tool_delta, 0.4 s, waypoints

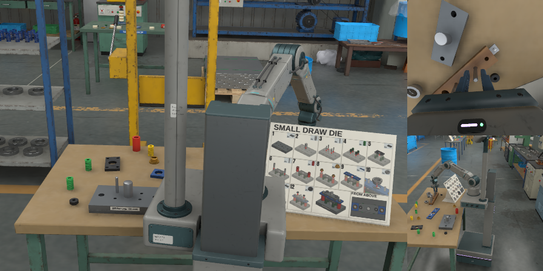R 423 742 1678, 0 100 0, 80 0 -60, 26. Base. Camera 809, 1 37 93, 100 -3 0

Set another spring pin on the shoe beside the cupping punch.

R500500500500499499474 B500500500
